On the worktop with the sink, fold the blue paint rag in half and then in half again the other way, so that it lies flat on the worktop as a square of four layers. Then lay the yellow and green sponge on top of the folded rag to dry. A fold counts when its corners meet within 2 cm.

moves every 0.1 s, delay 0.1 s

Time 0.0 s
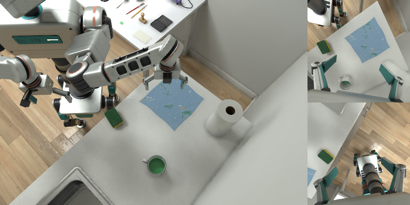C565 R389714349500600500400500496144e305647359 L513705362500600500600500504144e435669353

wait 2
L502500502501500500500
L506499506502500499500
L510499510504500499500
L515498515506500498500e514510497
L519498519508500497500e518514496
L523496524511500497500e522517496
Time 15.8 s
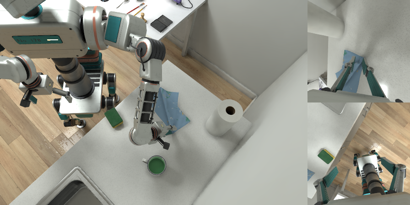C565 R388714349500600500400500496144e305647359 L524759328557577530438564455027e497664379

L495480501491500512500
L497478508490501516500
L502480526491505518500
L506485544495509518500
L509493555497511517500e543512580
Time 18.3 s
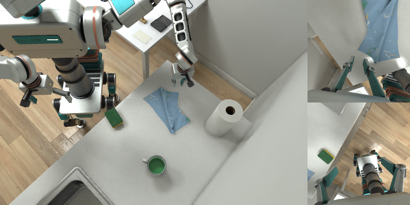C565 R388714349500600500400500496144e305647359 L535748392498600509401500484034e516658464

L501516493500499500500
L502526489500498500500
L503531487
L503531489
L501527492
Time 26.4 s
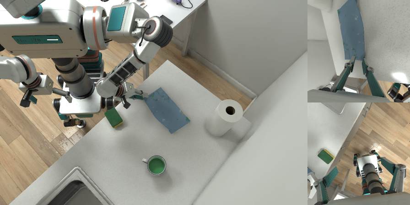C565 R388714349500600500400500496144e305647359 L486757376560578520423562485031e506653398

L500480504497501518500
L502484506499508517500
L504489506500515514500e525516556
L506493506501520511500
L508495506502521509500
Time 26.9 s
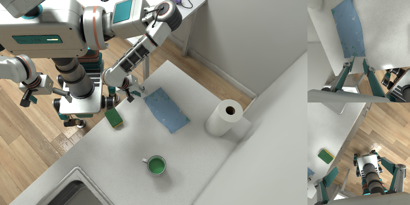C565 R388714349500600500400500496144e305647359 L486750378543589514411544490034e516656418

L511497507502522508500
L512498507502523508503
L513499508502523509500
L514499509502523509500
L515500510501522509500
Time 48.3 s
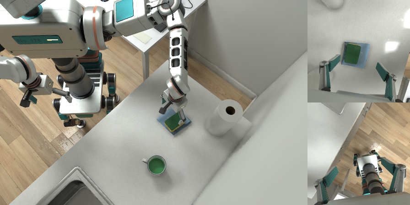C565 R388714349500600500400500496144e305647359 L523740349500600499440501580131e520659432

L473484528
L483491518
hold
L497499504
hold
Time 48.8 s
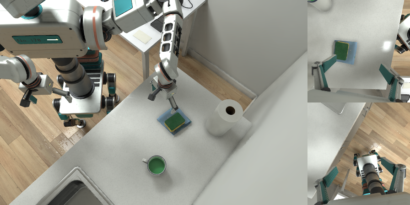C565 R388714349500600500400500496144e305647359 L513733359501600499440501580144e518655443

hold
hold
hold
hold
hold
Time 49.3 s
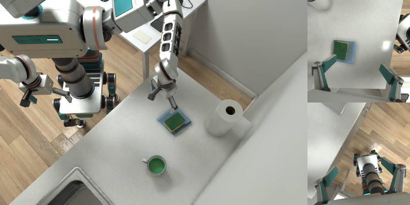C565 R388714349500600500400500496144e305647359 L513733359500600500440500580144e518655443

hold
hold
hold
hold
hold
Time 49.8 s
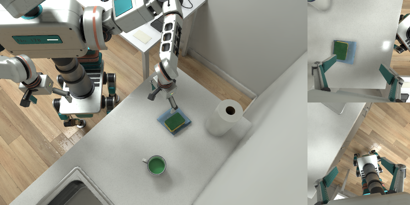C565 R388714349500600500400500496144e305647359 L513733359500600500440500580144e518655443

done
